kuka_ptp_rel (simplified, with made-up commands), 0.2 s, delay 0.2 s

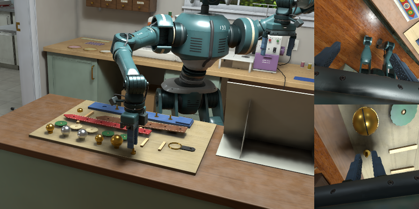R joints 89 43 -106 47 -79 77 -54, 585 -426 52, 0 0 -100, -85 53 0, 22. L joints -33 133 59 113 129 -90 56, 364 204 322, 0 0 -100, 0 -100 0, 110. Torso joints 380. Base. Camera 1588 -613 581, -90 24 -35, 23 97 6

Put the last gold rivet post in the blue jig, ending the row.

R: PTP_REL {A1 -0.80, A2 -0.35, A3 0.10, A4 -0.84, A5 0.06, A6 -0.57, A7 -0.46}
